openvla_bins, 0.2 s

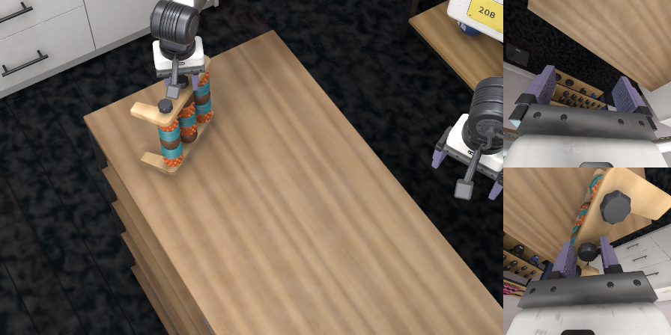R -142 -176 1641, 0 53 84, -99 12 -7, 40. L 359 7 1334, 0 53 85, -81 -49 31, 94. Camera 1516, 0 -53 -85

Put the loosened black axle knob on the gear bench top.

128 128 128 128 128 128 47 128 128 128 128 128 128 255
